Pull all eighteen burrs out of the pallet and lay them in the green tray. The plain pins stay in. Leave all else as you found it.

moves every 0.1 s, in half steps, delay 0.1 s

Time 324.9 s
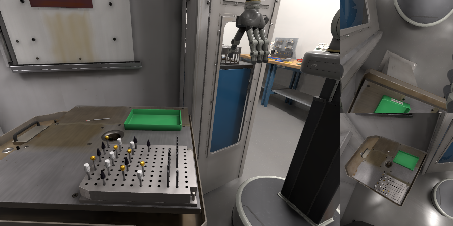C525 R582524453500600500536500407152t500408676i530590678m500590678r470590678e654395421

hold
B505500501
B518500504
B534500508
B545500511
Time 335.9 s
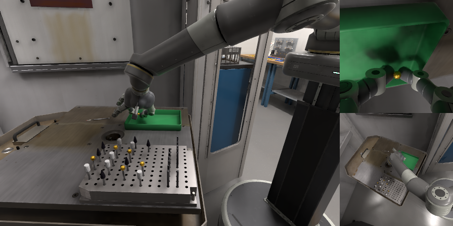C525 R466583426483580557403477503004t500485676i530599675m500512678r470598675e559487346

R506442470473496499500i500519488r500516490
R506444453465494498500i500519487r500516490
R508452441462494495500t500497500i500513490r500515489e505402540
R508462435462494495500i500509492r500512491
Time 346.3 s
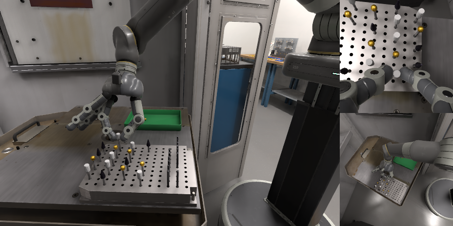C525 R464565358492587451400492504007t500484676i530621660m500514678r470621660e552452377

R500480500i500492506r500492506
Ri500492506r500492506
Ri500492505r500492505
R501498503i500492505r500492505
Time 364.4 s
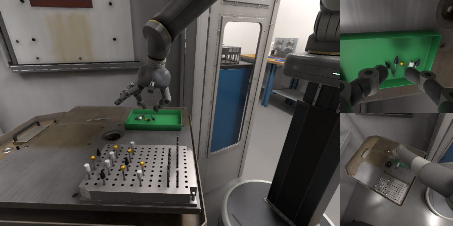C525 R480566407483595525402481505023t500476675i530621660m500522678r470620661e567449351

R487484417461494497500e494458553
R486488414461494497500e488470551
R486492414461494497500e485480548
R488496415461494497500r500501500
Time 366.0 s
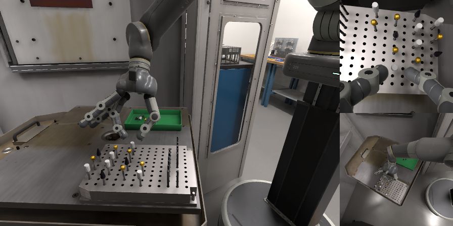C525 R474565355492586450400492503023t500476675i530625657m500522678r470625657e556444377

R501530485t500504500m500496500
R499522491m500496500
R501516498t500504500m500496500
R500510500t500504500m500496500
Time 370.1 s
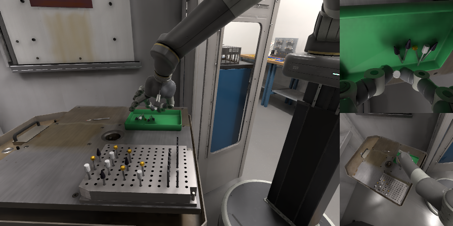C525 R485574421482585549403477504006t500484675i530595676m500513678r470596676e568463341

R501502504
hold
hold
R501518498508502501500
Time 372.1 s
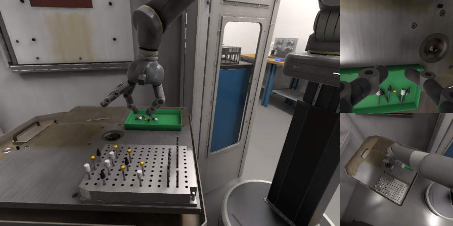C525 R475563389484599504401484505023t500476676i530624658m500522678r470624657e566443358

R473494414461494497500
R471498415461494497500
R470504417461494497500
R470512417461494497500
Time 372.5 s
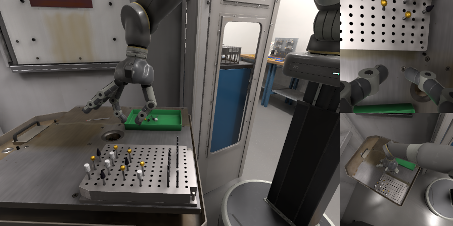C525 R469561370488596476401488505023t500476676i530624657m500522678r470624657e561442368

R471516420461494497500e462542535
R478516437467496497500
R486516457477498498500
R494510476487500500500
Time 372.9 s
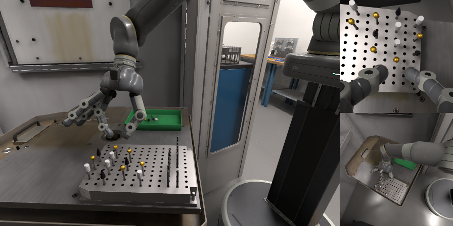C525 R464564354492588453400492503023t500476676i530624657m500522678r470624657e553450375

R499504491
hold
hold
hold
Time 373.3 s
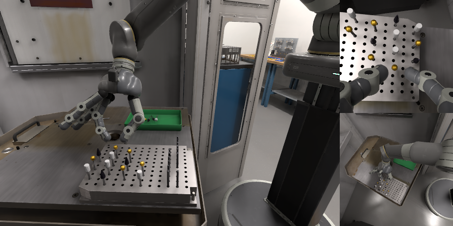C525 R463564352492586450400492503023t500476676i530624657m500522678r470624657e552452376

hold
R500518494
R500534487t500503500m500496500
R500538487t500504500m500495500
R499530491
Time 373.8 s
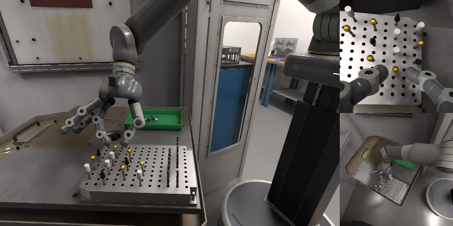C525 R463568351492586450400492503022t500476676i530624657m500522678r470624657e551454376

R499520497t500504500m500495500
R498510499t500504500m500495500
R500504500t500504500m500495500
Rt500504500m500495500
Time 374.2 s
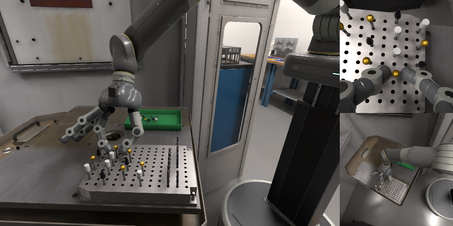C525 R463573350492586450400492503012t500481675i530624657m500516678r470624657e550457376

Rt500504500m500495500
R500498500t500504500m500495500
R500488500t500504500m500495500
R500470500t500501500m500497499
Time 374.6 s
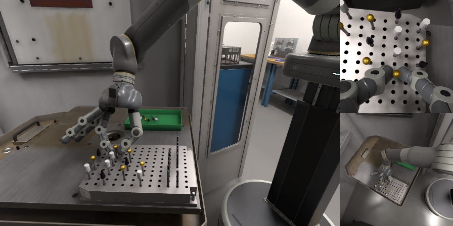C525 R463573350492586450400492503003t500484675i530624657m500511678r470624657e550457375

R501438498504500499500t500504498i500498502m500492496r500497503
R501416498511500500500t500507496i500495505m500487493r500493506
R501440498t500509496i500493506m500486493
R501480498i500492506m500486494r500492506
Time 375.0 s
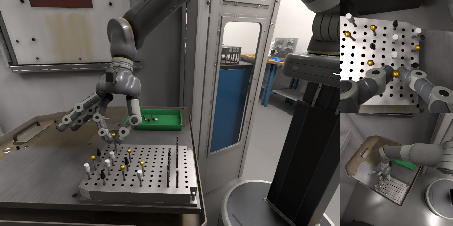C525 R463564350491587452400492504001t500485676i530624657m500509678r470623658e554450374

Ri500492506r500492506
Ri500492506r500492506
R503498503502500501500i500492505r500492505
R511498523510500501500i500492505r500492505
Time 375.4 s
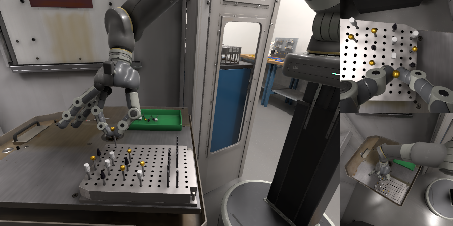C525 R463559349492589454400492503000t500486675i530614666m500509678r470612667e554449373

R517498548518502502500i500492505r500492505e520480480
R527500573526504503500i500492505r500492505
R534504589535506504500i500492505r500493504
R534510595539506503500i500492504r500496502
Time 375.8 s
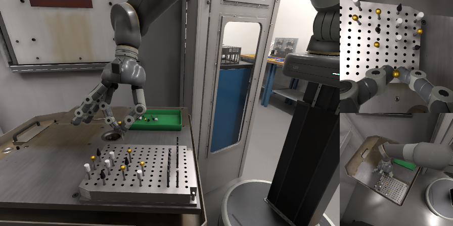C525 R467559359489593466401490504000t500486675i530604672m500509678r470603673e558444370

R534514595539506503500
R536516596539506503500r500498501
R538516596539506503500i500497501
R536520596541506504500e522520444
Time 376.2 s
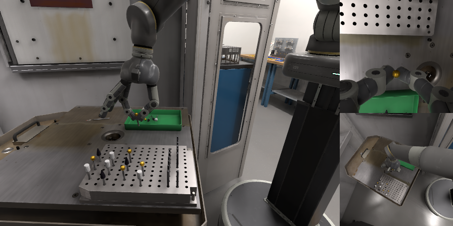C525 R474562381485599493401486505000t500486675i530596676m500509678r470599675e565440363

R533526592541506504500
R533530591541506504500
R535532591539508503500
R535532591539506503500
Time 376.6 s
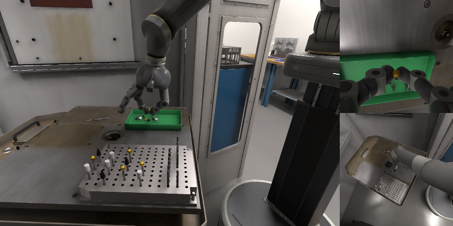C525 R482567402482596522402481505000t500486675i530594676m500509678r470598676e568446352

R535534587539506503500
R526532569533504503500
R518526551525502502500
R509514529
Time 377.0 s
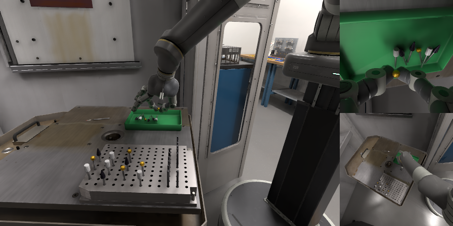C525 R489574420482586547403477504000t500486675i530594676m500509678r470598676e569459342

R503506510
hold
R501502498502502501500
R500500500
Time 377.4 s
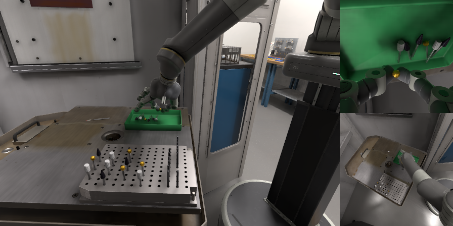C525 R490576424481584551403477503000t500486675i530594676m500509678r470598676e569463340

hold
hold
hold
R501518498506500500500
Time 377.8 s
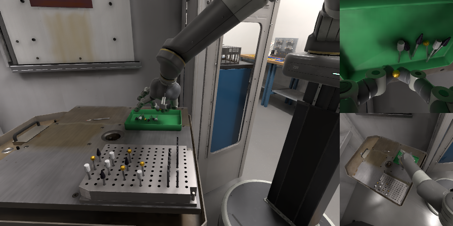C525 R490576424482583552403476504000t500486675i530594676m500509678r470598676e569464340

R501536496513502498500t500507498m500490496
R501534498511502500500t500502499m500497499
R500522500t500499500m500501500
R501510503t500498500m500502500
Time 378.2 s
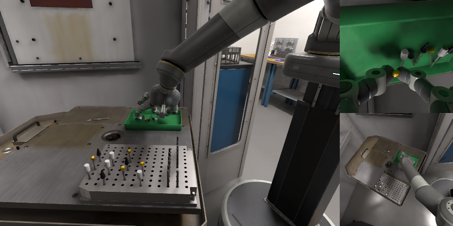C525 R490582424483580558403477503000t500486675i530594676m500509678r470598676e570474336

R500500500498500499500t500497500m500503500e501504498
R495472490492500499500t500496500m500504500e501468509
R488448479484498498500t500490500i500514493m500511500r500513492
R477436458474496497500t500493500i500520489r500516490
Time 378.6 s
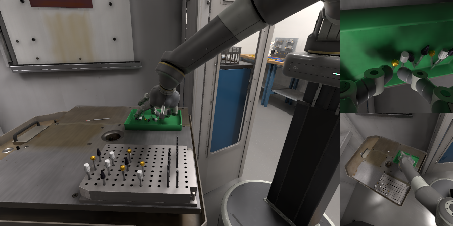C525 R489581423483581556403477504006t500483676i530594676m500512678r470598676e570472336

R464440436467494497500i500522486r500516490
R458452421463494495500i500516489r500516489
R459466417462494495500i500512491r500512491
R458474415461494497500i500508494m500501500r500508493
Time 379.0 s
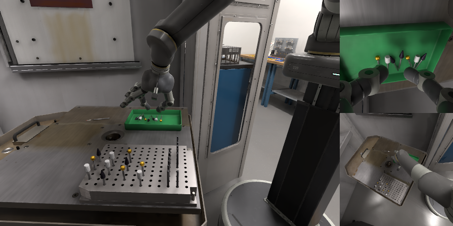C525 R483568410483592535402480505022t500476676i530616664m500522678r470616664e569452347

R457480412461494497500r500504497
R455484412461494497500r500504497e474482550
R453486413461494497500
R451490410461494497500r500502498
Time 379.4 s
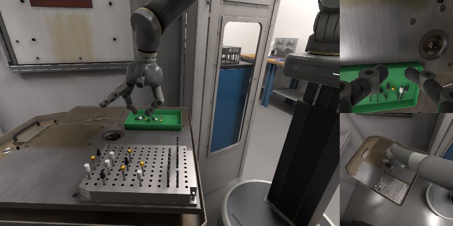C525 R474563390484598508401484505023t500476676i530624657m500522678r470623659e565445358

R453494411461494497500
R453498411461494497500i500500499
R451502410459494496500r500502498
R453508411459494496500i500501499
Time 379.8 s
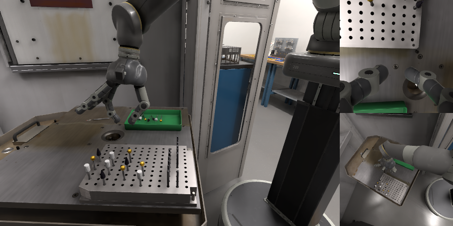C525 R463562370488597480401488504023t500476676i530624658m500523678r470623659e557448368

R456514414460496498500i500505496
R466516430468496499500i500505496
R477516451477498498500i500503497
R490510475487500500500
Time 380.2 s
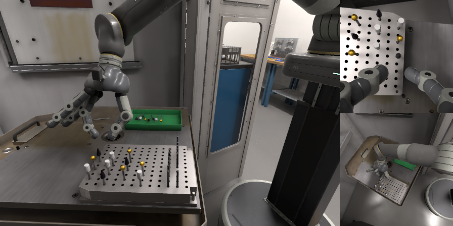C525 R454563352491589455400492503023t500476676i530625657m500523678r470623659e549458376

R496506492
R501500498497500501500i500503497
hold
R500504500e500506494
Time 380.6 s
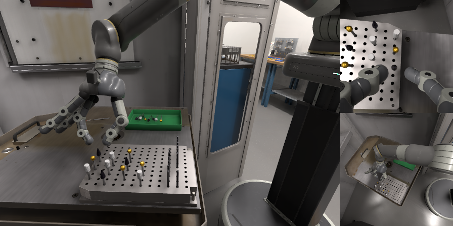C525 R453564348492586450400492503023t500476676i530622659m500523678r470623659e547461378

R498524493
R498542487t500503500i500502498m500495500r500502498
R498544489t500504500
R499534491t500504500m500494500
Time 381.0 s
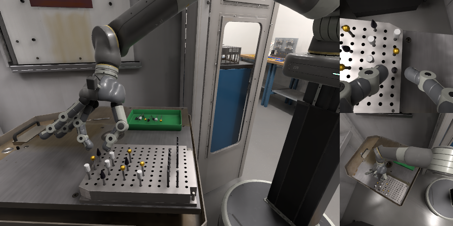C525 R453569347492586450400492503022t500476676i530623659m500522678r470623659e546465377

R502522494t500504501m500494500
R501514496t500504501m500494500
R500508500t500505500m500494500
Rt500506500m500494500
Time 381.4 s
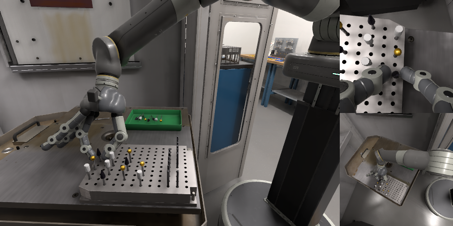C525 R453575345492586450400492503011t500481676i530622660m500515678r470622660e545469377

Rt500501500m500494500
Rt500503499m500496498
R499488502t500506497i500501499m500493496r500501499
R499470502i500498502m500493496r500498502
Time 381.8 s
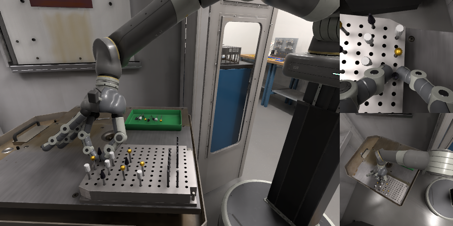C525 R453575346492586450400492503003t500483677i530622660m500509679r470622660e545469377

R499436502506500500500t500508497i500496504m500490496r500495504
R500416500511500500500t500507498i500495504m500490496r500494505
R501440498t500507498i500494505m500491497r500494505
Ri500495504m500490496r500494505
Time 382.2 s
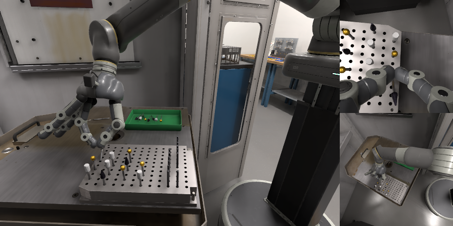C525 R452563346491588453400492503000t500487675i530617664m500506676r470617663e548461375

R500502500t500508497i500496503m500489495r500495504
Ri500496503m500488495r500495503
Rt500508497i500496503r500497502
Rr500498501
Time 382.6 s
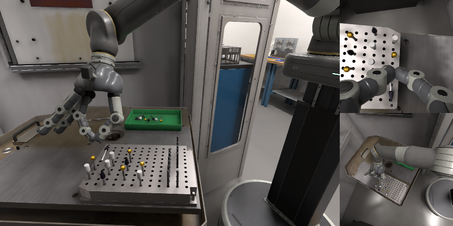C525 R452561346492589454400492503000t500487675i530612668m500506677r470611668e549460375

Rt500504499i500499500m500493497r500501500
Rt500485507i500504497m500515506r500504497
Rt500453509i500508494m500551509r500511492
Rt500434504i500512491m500572504r500514489
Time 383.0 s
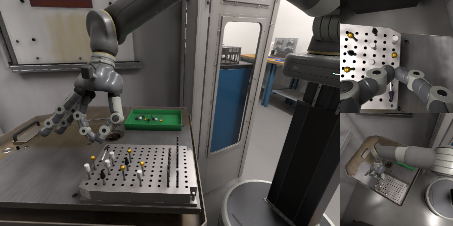C525 R453561346492589454400492503000t500485676i530609669m500507678r470610669e549460375

Rt500439498i500510492m500566497r500510492
Rt500460493i500509492m500542492r500507494
Rt500477493m500522494
Rt500486495
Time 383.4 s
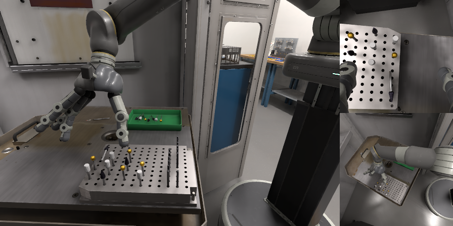C525 R453561346492589454400492503136t500421681i530621660m500581682r470622660e549460375

hold
R500500500502500501500t500503498m500492499
Rt500510499m500488500
R499498502504500499500
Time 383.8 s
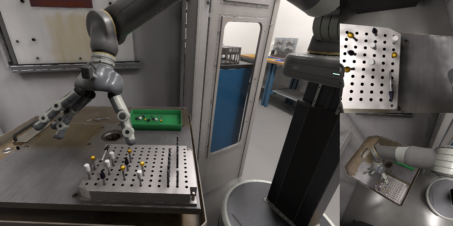C525 R453561346492589455400492503152t500410677i530624657m500589679r470625657e549460375

R501498504507500498500t500509499m500490499
R501498504509498499500t500508499m500490499
R502496507513498498500t500507499m500489499
R501496509513498498500t500507500m500488500
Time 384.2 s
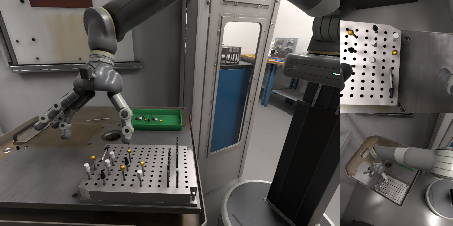C525 R453561347493591459400493502127t500423676i530624657m500573678r470625657e549461373

R501498509513498498500t500506500m500487500
R502498507516496497500t500507500m500487500
R500498506516496497500t500508500m500488500
R499498508513498498500t500509500m500488500
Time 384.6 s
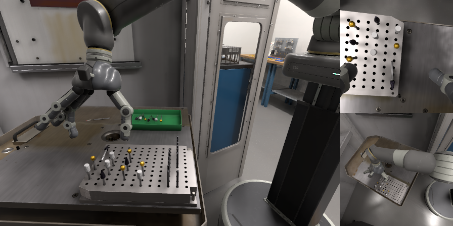C525 R453560349495595469400494499105t500430676i530624657m500558678r470625657e550462370

R499502510513498498500t500509500m500488495
R501502509513498498500t500509500m500488490
R502504507514498497500t500510500m500487483
R500502506515498499500t500510500m500489487
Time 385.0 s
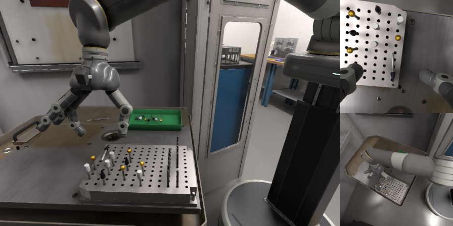C525 R453560351497598478400496497081t500439676i530624657m500543673r470625657e550465368

R502506507515498499500t500510500m500489492
R501506504513496498500t500511494m500490498
R501506503514496497500t500512489m500489499
R499508502514498497500t500512485m500494500
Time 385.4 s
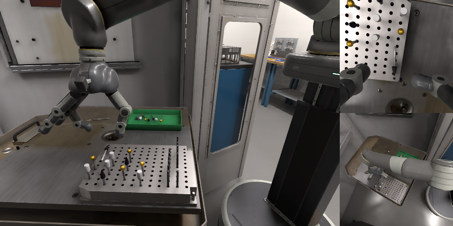C525 R453561352498599488400497495059t500448676i530624657m500531661r470625657e550468366

R499510502513498498500t500513486m500495500
R499510502511498500500t500510491m500497500
R499514502t500507496
R499514504503500499500t500505499
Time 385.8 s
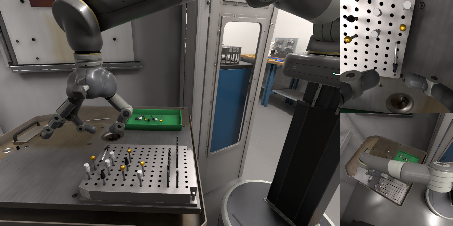C525 R453563353500600499400500493032t500466659i530624657m500522660r470625657e549473364

R499510504t500505501
R499504502t500507501
Rt500506500
Rt500501500m500499500
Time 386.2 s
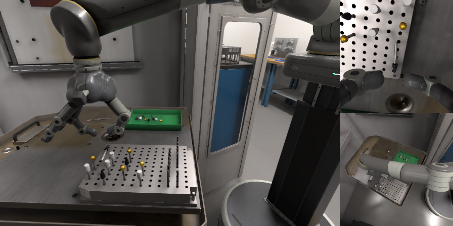C525 R453566354501600500400501493025t500472658i530624657m500521660r470625657e548476365

Rt500501498i500498502m500496498r500499501
Rt500502500i500501500m500501500r500500499
R500508500t500502499i500499501m500498499r500499500
R500522500t500502501i500501499m500502501r500501499
